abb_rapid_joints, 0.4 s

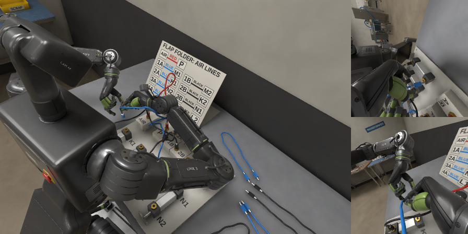R joints 56 30 -66 118 86 -47 46, 308 101 177, -60 56 -57, 69 73 0, 0, tips 14 40 125, 17 50 125, 6 45 63, -10 43 56, -22 42 51. L joints 80 59 -85 114 -50 86 25, 313 144 134, 3 -69 -72, 97 -17 20, 20, tips 15 -23 124, 15 -72 125, 6 -43 74, -10 -41 66, -21 -39 59. Torso joints 416. Base. Camera -120 -462 826, 58 40 -71, 61 -79 6
T_ROB_R: MoveAbsJ [56.5,30.2,-65.7,118.2,86.1,-47.4,46.3], vmax, fine, tool0;
T_ROB_R: g_MoveTo 0.0;
T_ROB_R: Set_thumb [14.2,40.4,124.7];
T_ROB_R: Set_index [16.8,49.8,125.2];
T_ROB_R: Set_middle [6.1,44.8,62.5];
T_ROB_R: Set_ring [-10.5,42.5,55.9];
T_ROB_R: Set_little [-21.8,41.6,50.8];
T_ROB_L: MoveAbsJ [80.1,58.6,-85.1,114.2,-50.4,86.2,24.7], vmax, fine, tool0;
T_ROB_L: g_MoveTo 20.2;
T_ROB_L: Set_thumb [15.1,-22.6,124.0];
T_ROB_L: Set_index [15.1,-72.1,125.2];
T_ROB_L: Set_middle [6.2,-43.4,73.7];
T_ROB_L: Set_ring [-10.0,-40.6,65.7];
T_ROB_L: Set_little [-21.1,-39.2,59.1];
Set_torso [416.4];
Set_base [0.0,0.0,0.0];

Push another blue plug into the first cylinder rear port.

T_ROB_R: MoveAbsJ [56.6,30.2,-65.6,118.2,86.1,-47.5,46.5], vmax, fine, tool0;
T_ROB_R: Set_thumb [18.8,73.7,106.8];
T_ROB_R: Set_index [23.4,17.6,105.9];
T_ROB_R: Set_middle [6.1,44.8,62.4];
T_ROB_R: Set_ring [-10.7,42.8,55.5];
T_ROB_R: Set_little [-21.0,40.8,51.5];
T_ROB_L: MoveAbsJ [81.7,60.7,-86.5,121.3,-57.6,78.0,32.0], vmax, fine, tool0;
T_ROB_L: g_MoveTo 19.9;
T_ROB_L: Set_thumb [15.2,-23.2,124.1];
T_ROB_L: Set_index [15.2,-71.0,125.4];
T_ROB_L: Set_middle [6.1,-43.8,74.4];
T_ROB_L: Set_ring [-10.0,-40.7,65.9];
T_ROB_L: Set_little [-20.7,-38.7,59.8];
Set_torso [415.3];
